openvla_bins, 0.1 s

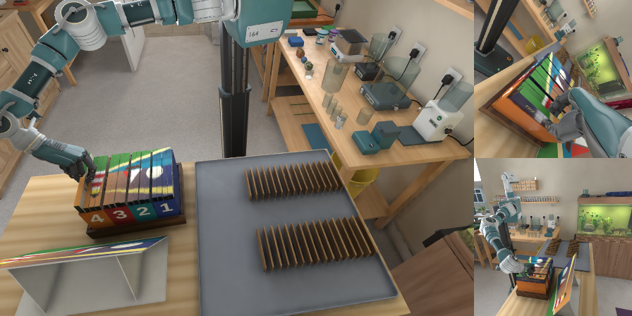R -447 57 720, 6 82 57, 98 -15 12, 9, tips 14 36 124, 23 60 125, 7 60 125, -10 43 56, -22 41 51. Base. Camera 757, 1 -65 -76

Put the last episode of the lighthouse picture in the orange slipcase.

129 127 128 128 127 129 0 128 128 128 128 128 128 128 128 128 128 128 128 128 128 128 128 128 128
